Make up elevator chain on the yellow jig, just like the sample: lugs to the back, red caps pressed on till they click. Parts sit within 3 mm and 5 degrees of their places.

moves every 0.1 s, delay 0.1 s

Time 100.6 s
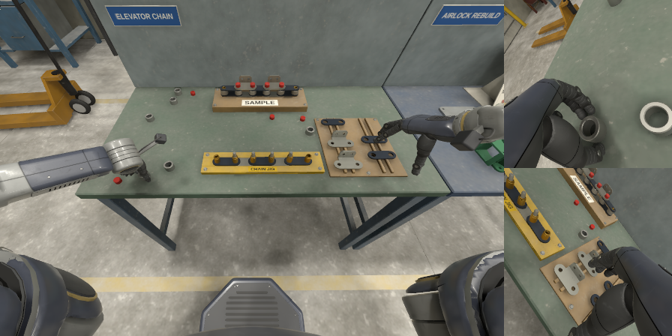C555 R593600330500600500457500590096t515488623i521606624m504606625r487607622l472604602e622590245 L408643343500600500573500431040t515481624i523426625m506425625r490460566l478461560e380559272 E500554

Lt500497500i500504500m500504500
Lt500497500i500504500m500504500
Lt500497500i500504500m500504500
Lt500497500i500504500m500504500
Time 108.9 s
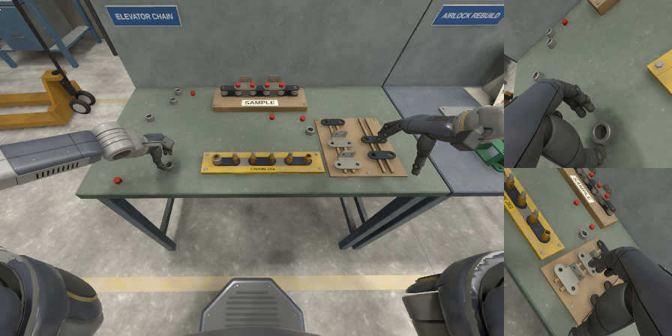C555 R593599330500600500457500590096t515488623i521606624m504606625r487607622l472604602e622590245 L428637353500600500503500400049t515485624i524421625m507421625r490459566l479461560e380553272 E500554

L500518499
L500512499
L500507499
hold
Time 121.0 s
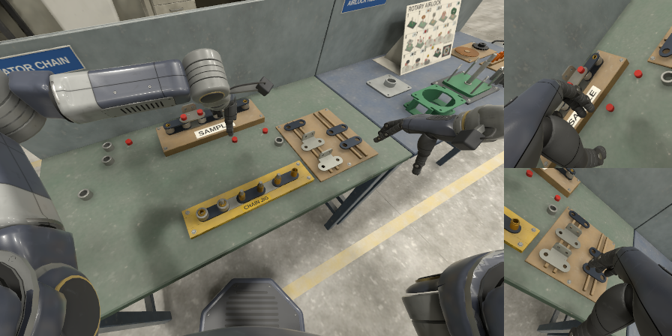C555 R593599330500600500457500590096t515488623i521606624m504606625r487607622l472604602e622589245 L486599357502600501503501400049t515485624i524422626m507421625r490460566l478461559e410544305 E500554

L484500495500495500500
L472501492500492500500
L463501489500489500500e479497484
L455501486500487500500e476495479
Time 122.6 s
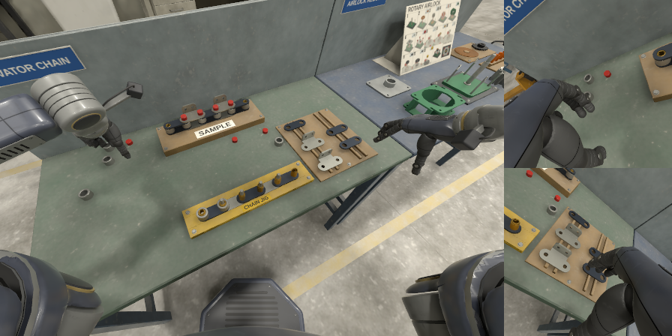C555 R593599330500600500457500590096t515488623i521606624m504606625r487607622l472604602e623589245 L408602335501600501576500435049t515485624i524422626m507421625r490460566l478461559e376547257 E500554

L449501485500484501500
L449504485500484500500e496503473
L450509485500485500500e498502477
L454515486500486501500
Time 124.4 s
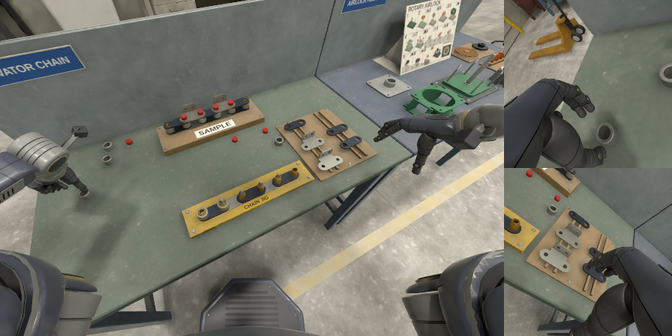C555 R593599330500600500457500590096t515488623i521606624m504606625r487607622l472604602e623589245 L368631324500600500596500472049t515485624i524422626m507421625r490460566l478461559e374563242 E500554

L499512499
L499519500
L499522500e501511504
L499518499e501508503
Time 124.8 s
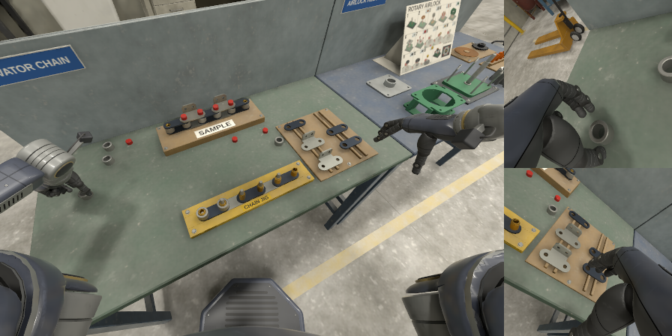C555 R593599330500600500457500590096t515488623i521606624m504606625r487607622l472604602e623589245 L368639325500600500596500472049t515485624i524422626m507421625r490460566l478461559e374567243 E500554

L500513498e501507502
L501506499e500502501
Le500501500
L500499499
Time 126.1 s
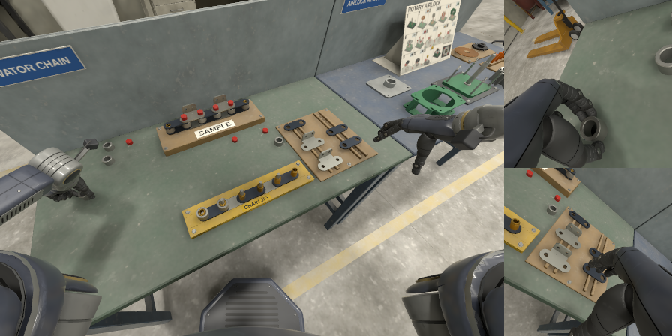C555 R593599330500600500457500590096t515488623i521606624m504606625r487607622l472604602e623589245 L367643324500600500596500472032t515478624i524432626m507431625r490460566l478461559e374569243 E500554

Lt500501500i500501500m500505500
Lt500496499i499504499m500502499
Lt501485497i499508498m499505498r500500498l500500498
Lt502475493i498512496m499509496r500500497l501500497
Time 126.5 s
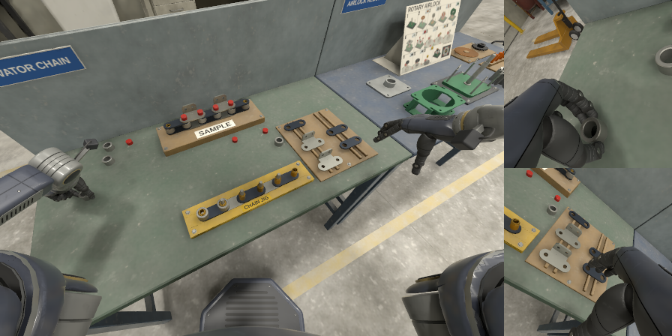C555 R593599330500600500457500590096t515488623i521606624m504606625r487607622l472604602e623589245 L367643324500600500596500472030t515479624i524434626m507434626r490460566l478461559e374569243 E500554

L500498499
L500493499t503476494i498513496m500511496r500500497l501499497
L501486499t503477494r500500497
L504477499500501500500l500500498
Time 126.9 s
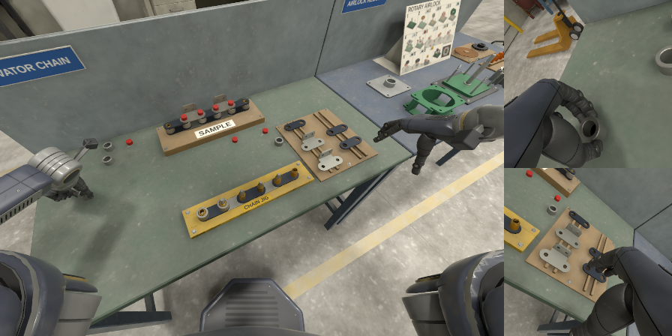C555 R593599330500600500457500590096t515488623i521606624m504606625r487607622l472604602e623589245 L368642324500600500596500472026t514476624i524435626m506434625r490460563l479461556e374569243 E500554

L507468499t503475492i498514495m499512495r500500497l500500498e498481498
L514466499500502500500t503474492l500500498e499481501
L522467499500503500500r500499497l500499498e499483502
L531473498500504500500t504474492i497514496l500499498e499487505
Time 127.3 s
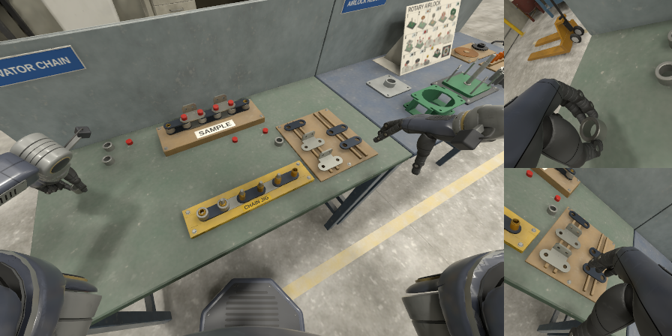C555 R593600330500600500457500590096t515488623i521606624m504606625r487607622l472604602e623590245 L371630324500600500595500470026t514476624i525436625m506435625r490460559l479460554e374563242 E500554

L539479498500504500500e500490509
L545485498500505500500r500499499l500499499e501492517
L550491498500506499500e502497522
L551495498500506499500e503500527
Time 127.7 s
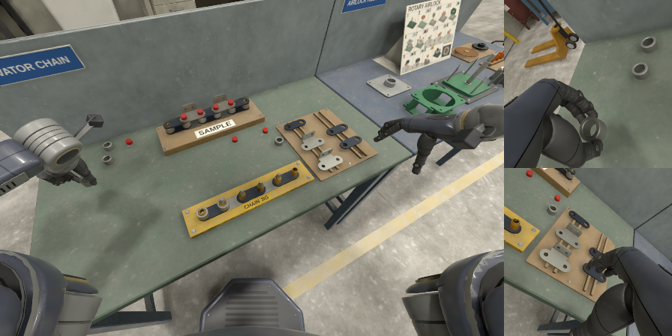C555 R593599330500600500457500590096t515488623i521606624m504606625r487607622l472604602e623589245 L387620324500600500593501464026t514476624i524435626m505435625r490459557l478459552e374557246 E500554

L552499498500506500500i498515495r499499499e504505532
L552500498500506500500e507507538
L552500498499506499500e510506541
L551499498500507499500e514502544
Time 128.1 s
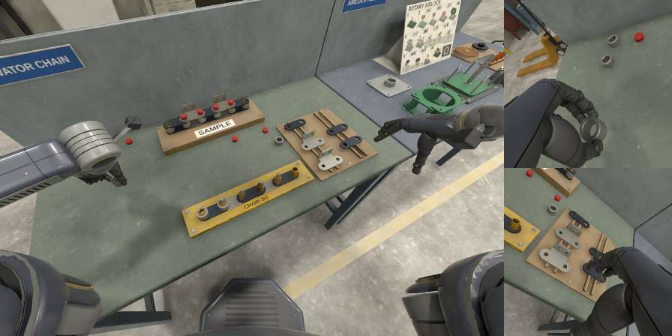C555 R593599330500600500457500590096t515488623i521606624m504606625r487607622l472604602e623589245 L410619323500600501590501455026t514476624i524435626m505435625r490458556l478458551e376558260 E500554

L551500498500507500500e520489548
L552499497500506500500e528475553
L552499497500506500500e537468553
L551499498499506500500e542470549
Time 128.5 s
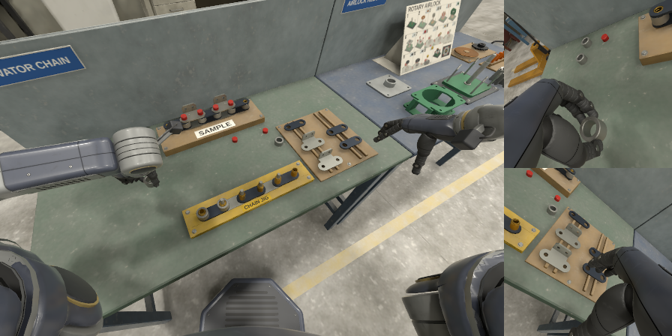C555 R593599330500600500457500590096t515488623i521606624m504606625r487607622l472604602e623589245 L433619323500600501585500447025t514476624i525435626m505435625r490458556l478458551e385554281 E500554

L551499498499506499500e544482543
L552499498500506499500e547486539
L551500497500506499500e549492534
L551500497500507500500e550493529
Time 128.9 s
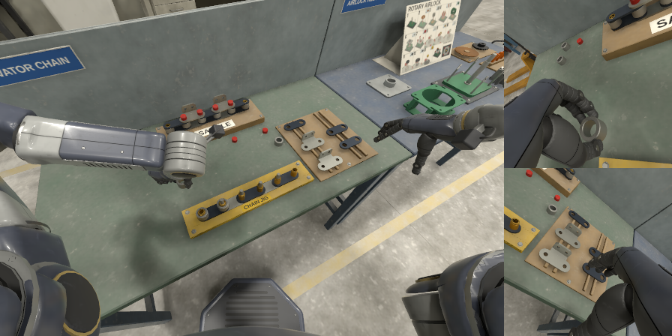C555 R593599330500600500457500590096t515488623i521606624m504606625r487607622l472604602e622589245 L456619322500600500580500439025t514476624i525435626m505435625r490458556l478458551e404544301 E500554

L551500498500507500500e552493524
L550501498500506499500e550499519
L548503497500506499500e544508516
L540506497500505499500e538511511
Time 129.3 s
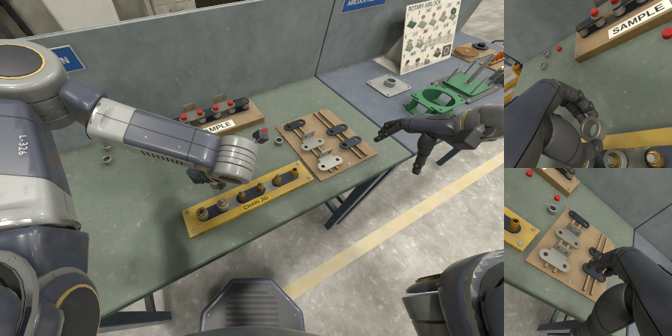C555 R593599330500600500457500590096t515488623i521606624m504606625r487607622l472604602e622589245 L481620321500600500573500431025t514476624i525435626m505435625r490458556l478458551e431544313 E500554

L531508498500504500500e529510508
L519510499e519509505
L509510499500501499500e511506502
L502506499500501499500e504503500
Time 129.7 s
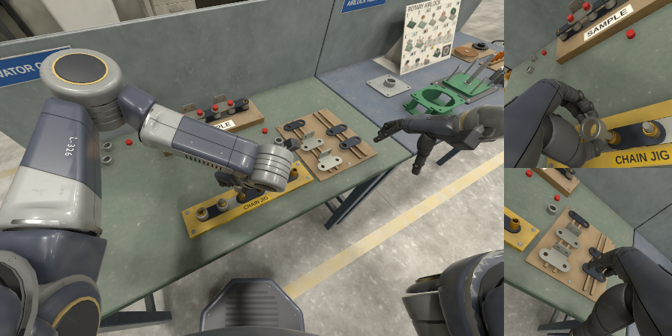C555 R593600330500600500457500590096t515488623i521606624m504606625r487607622l472604602e622589245 L492623321499600500569500428025t514476624i525435626m505435625r490458556l478458551e440547316 E500554

Le500501500
hold
hold
Li497516495m501511496r500499499
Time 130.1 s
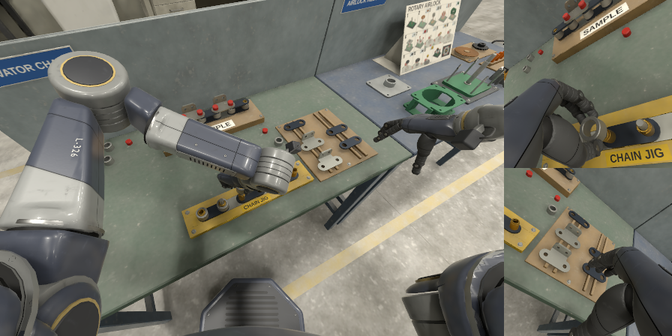C555 R593599330500600500457500590096t515488623i521606624m504606625r487607622l472604602e622589245 L493625321500600500569500427025t514476624i525435626m505435625r490458556l478458551e441548316 E500554

hold
L499499498501500499500
L497500497502500499500
L497503497502500499500
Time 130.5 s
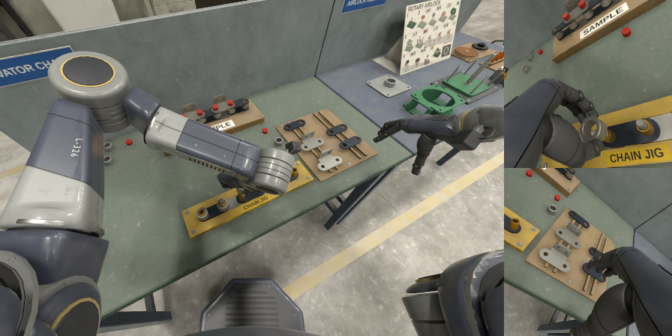C555 R593599330500600500457500590096t515488623i521606624m504606625r487607622l472604602e622589245 L493625321501600500569500427026t514476624i525436626m507435625r490457556l478458551e441548316 E500554

L498507498
L499512499
L499517500
L499518500
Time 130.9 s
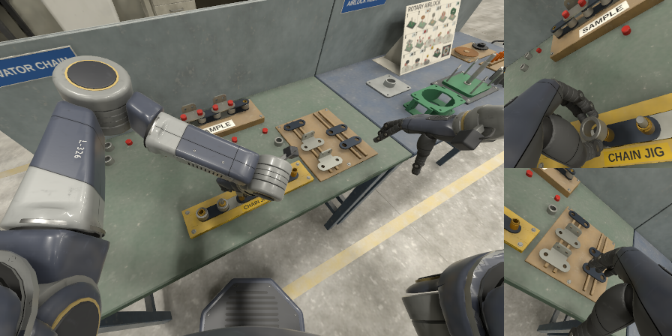C555 R593599330500600500457500590096t515488623i521606624m504606625r487607622l472604602e622589245 L493628320501600502569500427026t514476624i525436626m507435625r490457556l478458551e441550316 E500554

L499517499
L499514498
L499510499t505474492m499511496e504505500
L499506499e503502500
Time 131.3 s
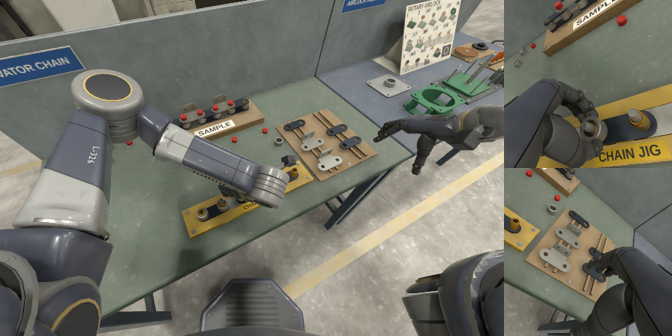C555 R593599330500600500457500590096t515488623i521606624m504606625r487607622l472604602e622589245 L493636320501600502569500427026t514476624i525436626m507435625r490457556l478458551e443555317 E500554

Le501501500
hold
hold
hold
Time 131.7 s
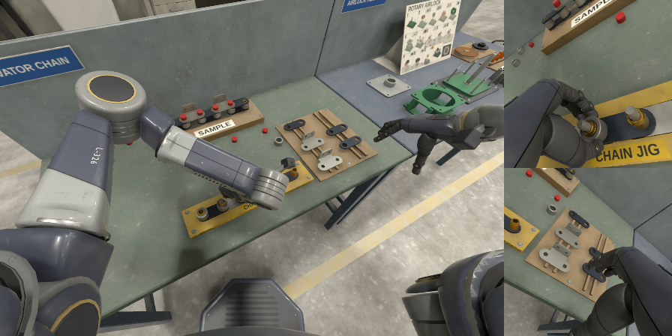C555 R593599330500600500457500590096t515488623i521606624m504606625r487607622l472604602e622589245 L493638320501600502569501427026t515476624i525435626m506435625r490457556l478458551e443555317 E500554

Lt502486497i498508498m500505498
Lt499500500i500501500m500501500
L499500499t500502500i500499500m500499500
Lt500502500i500497500m500497500
Lt501503500i500496500m500496500
Lt500507500i500489499m500491500r500501502l500501502
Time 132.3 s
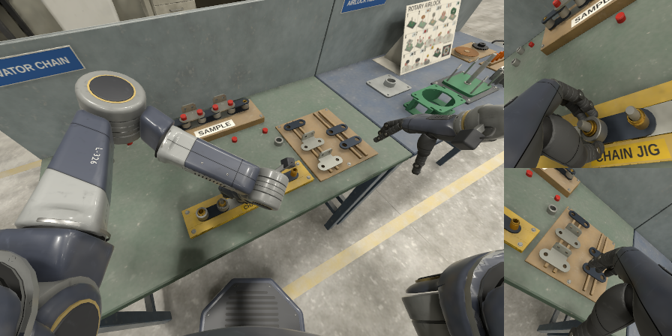C555 R593599330500600500457500590096t515488623i521606624m504606625r487607622l472604602e622589245 L493638320501600502569500427031t515479624i525433626m506433625r490457556l478458551e443555317 E500554

Lt500509500i499488499m500489500r501503503l500501504
Lt500505500r500502506l500501503
Lt500501500i499497500r500501504l501501505
hold
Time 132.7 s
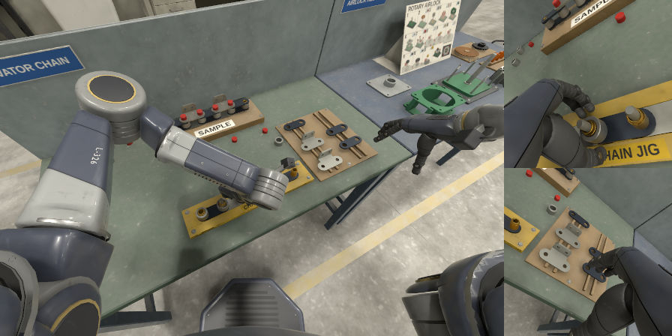C555 R593599330500600500457500590096t515488623i521606624m504606625r487607622l472604602e622589245 L493638320501600502569500427050t515486625i524421625m506422625r490460560l478460555e443555317 E500554

Lr500500502l501501504
Lr500500502
Lr500500502
Lr500500502
L499495499r500500502
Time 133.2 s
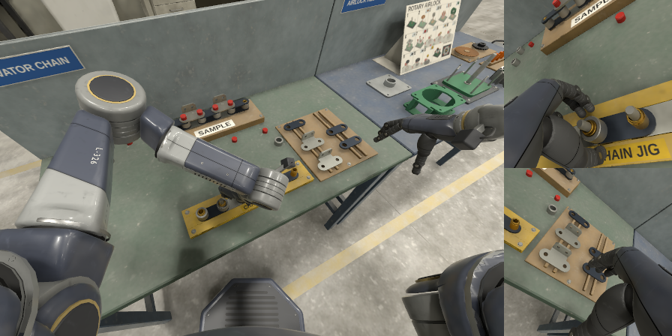C555 R593599330500600500457500590096t515488623i521606624m504606625r487607622l472604602e622589245 L493638320501600502569500427049t515485625i524421625m506421625r490460564l479461559e443555317 E500554

L499488499r500500502
L499481499
L498475499e496483498
L494474501500501500500
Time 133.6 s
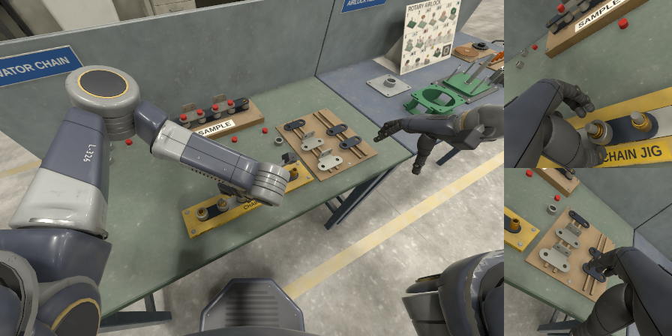C555 R593599330500600500457500590096t515488623i521606624m504606625r487607622l472604602e622589245 L493632320501600502569500427049t515485625i524421625m506421625r490460566l479461559e442553316 E500554

L486479503500503500500
L475486507500506500500
L463492511500509500500e454483487
L454496513499511500500e445481479
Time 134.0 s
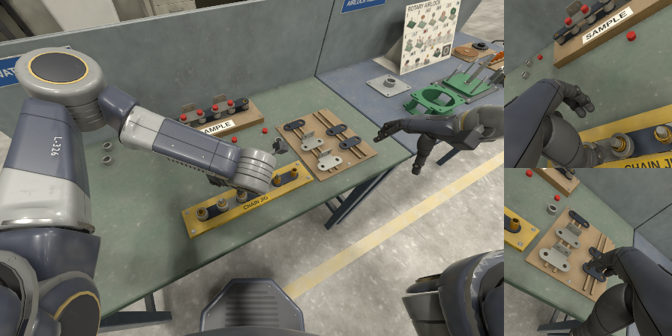C555 R593599330500600500457500590096t515488623i521606624m504606625r487607622l472604602e622589245 L485624323502600502564500423049t515485625i524421625m506421625r490460566l479461559e433546314 E500554

L449498515500512500500e441482471
L447499515500513500500
L448500515500513500500e438501457
L448500515500513500500e436518449
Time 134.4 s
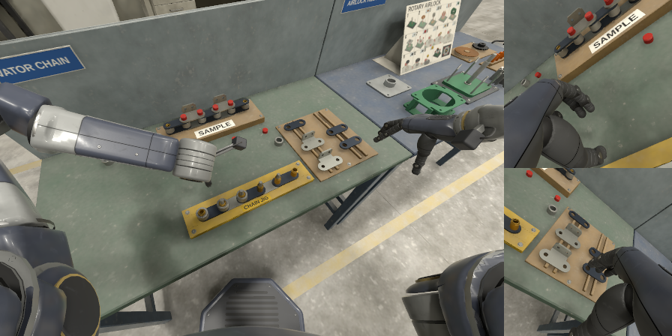C555 R593599330500600500457500590096t515488623i521606624m504606625r487607622l472604602e622589245 L463623330502600501548500412049t515485625i524421625m506421625r490460566l479461559e408538302 E500554

L447500515500513500500e443523443
L446499515501512500500e457511442
L447499515501512500500e469507445
L448500515500513501500e476508450
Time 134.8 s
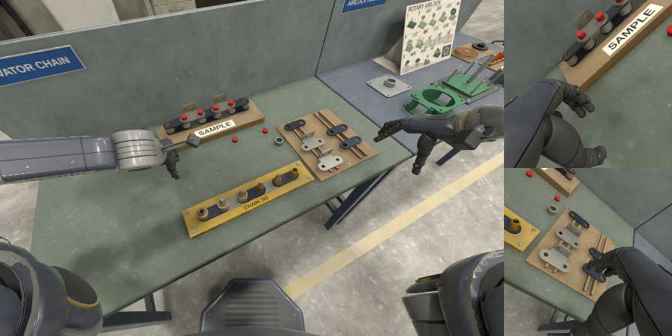C555 R593599330500600500457500590096t515488623i521606624m504606625r487607622l472604602e623589245 L441623337502600500530500405049t515485625i524421625m506421625r490460566l479461559e385544278 E500554

L448500516500513500500e485500458
L448500516500513500500e492491467
L448500515500513500500e496490476
L449498515501513500500e498494484
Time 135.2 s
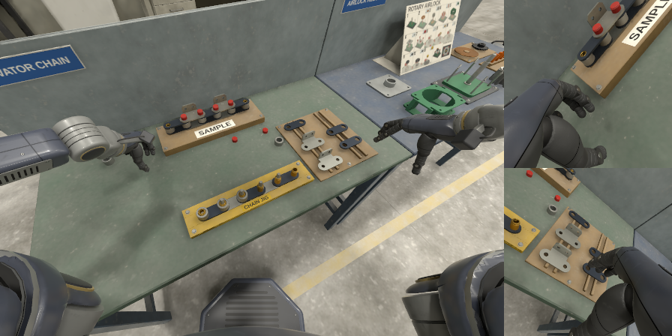C555 R593599330500600500457500590096t515488623i521606624m504606625r487607622l472604602e623589245 L418623344502600499511499401049t515485625i524421625m506421625r490460566l479461559e377544259 E500554

L449498515501513501500e496506487
L449499515501513501500e494523490
L450499516501513500500e494534495
L450500515500513501500e497535503
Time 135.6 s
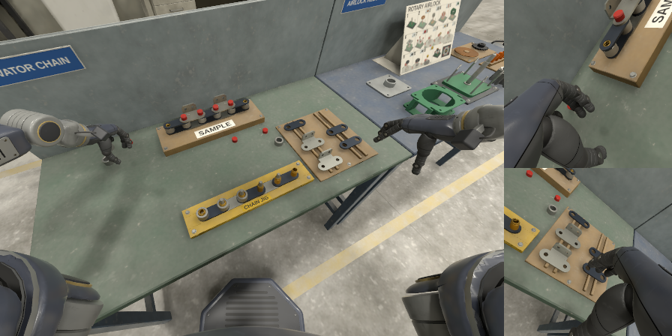C555 R593599330500600500457500590096t515488623i521606624m504606625r487607622l472604602e622589245 L395623352501600500492500400049t515485625i524421625m506421625r490460566l479461559e375547253 E500554

L452502514500513501500e499533511
L459506512501511500500
L469512508501508501500
L480516505500506501500
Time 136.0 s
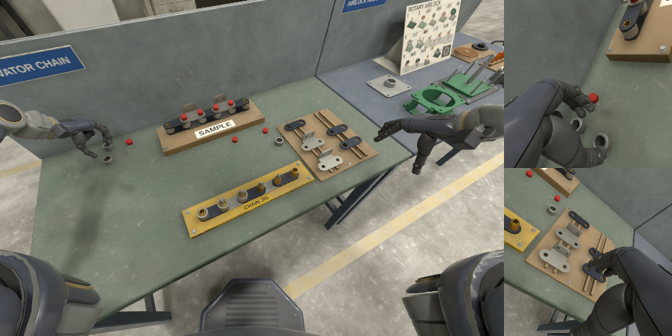C555 R593599330500600500457500590096t515488623i521606624m504606625r487607622l472604602e623589245 L376625358502600500475500403049t515485625i524421625m506421625r490460566l479461559e375562256 E500554

L490515502
L497512500
L500506499
L500501499
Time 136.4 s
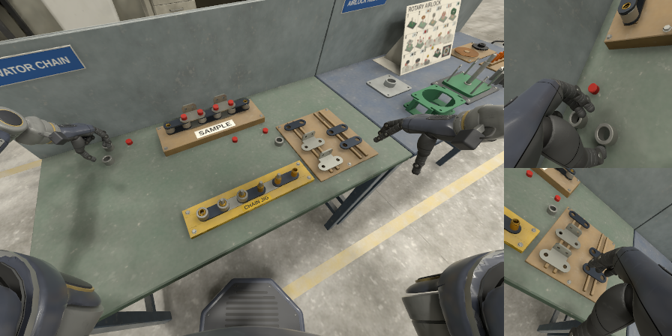C555 R593599330500600500457500590096t515488623i521606624m504606625r487607622l472604602e623589245 L372631359501600500472500404049t515485625i524421625m506421625r490460566l479461559e376568260 E500554

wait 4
L501499499
hold
L501499499
hold
hold
L500505500
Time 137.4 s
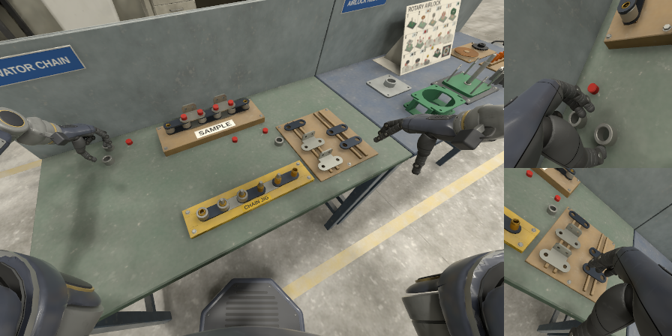C555 R593599330500600500457500590096t515488623i521606624m504606625r487607622l472604602e623589245 L372631359501600500472500404049t515485625i524421625m506421625r490460566l479461559e376568260 E500554

L499512500
L500519500e503508503
L500521500501500501500
L500518499
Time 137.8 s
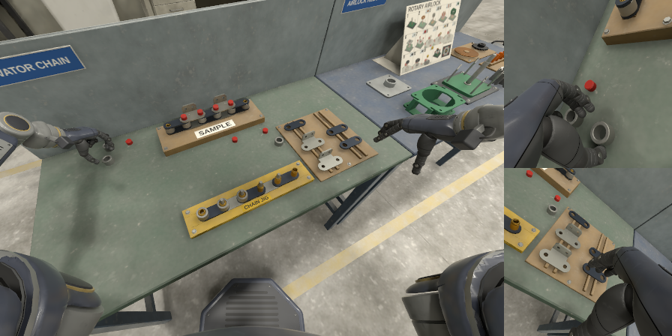C555 R593599330500600500457500590096t515488623i521606624m504606625r487607622l472604602e623589245 L372637359501600500472500404049t515485625i524421625m506421625r490460566l479461559e377571261 E500554

L500513499
L500505499
hold
hold
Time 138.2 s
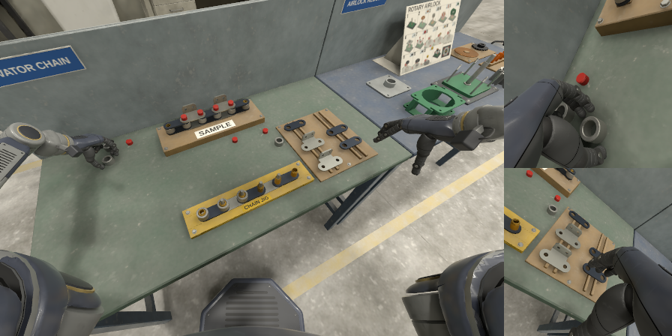C555 R593599330500600500457500590096t515488623i521606624m504606625r487607622l472604602e623590245 L372643359500600500472500404049t515485625i524421625m506421625r490460566l479461559e378575261 E500554

Lt500495500i500505500m500505500
hold
Lt500495500i500505500m500505500
Lt500495500i500505500m500505500
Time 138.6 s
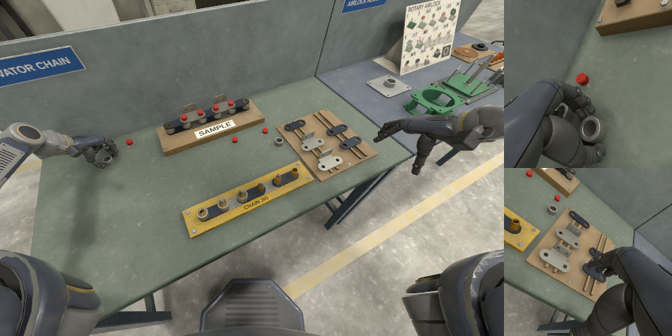C555 R593599330500600500457500590096t515488623i521606624m504606625r487607622l472604602e623590245 L372643359500600500472500404041t515481625i524426626m506426625r490460566l479461559e378575261 E500554

Lt500496500i500505500m500505500
Lt500496500i500505500m500505500
L500500499t500495500i500506500m500505500
Lt500495500i500505500m500505500
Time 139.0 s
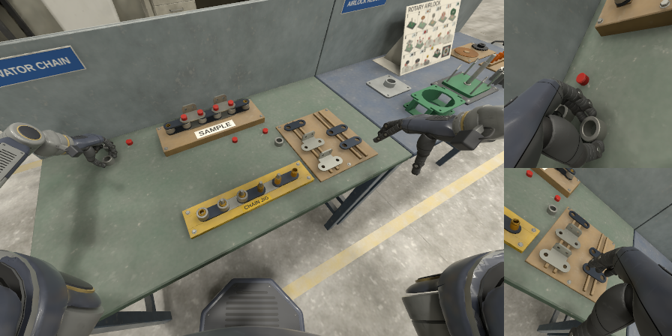C555 R593599330500600500457500590096t515488623i521606624m504606625r487607622l472604602e623590245 L372643359500600500472500404031t515477625i524432626m506431625r490460566l479461559e378575261 E500554

Lt500499500i500501500m500501500
Lt500490497i499505498m500504498r500500499l500500499
Lt501480494i499509497m500508496r500500497l500500497
Lt502473491i498513496m500512495l501500497
L501495499r500500497
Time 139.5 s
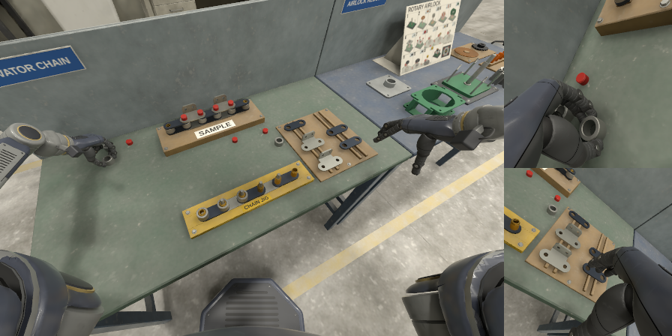C555 R593599330500600500457500590096t515488623i521606624m504606625r487607622l472604602e623590245 L371643359500600500472500404026t515475624i524434625m506433625r490460564l479461557e378575261 E500554

L501489499i498513496m499512495r500500497l501499498
L502480499l500500498
L505471498r500500497l500500498e496482496
L511466497500499500500r500500497l500500498e495476495
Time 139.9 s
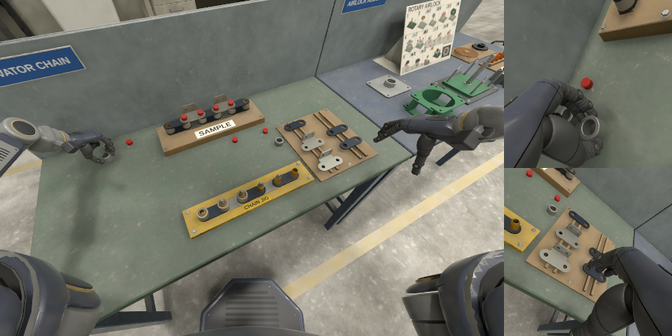C555 R593599330500600500457500590096t515488623i521606624m504606625r487607622l472604602e623590245 L372637359500600501472501404025t515474624i524434625m506434625r490460561l479460555e377573260 E500554

L518466495500498500500e495473493
L527470493500497500500m500512496r500499498l500499498
L535475491500496500500
L543482489499496500500
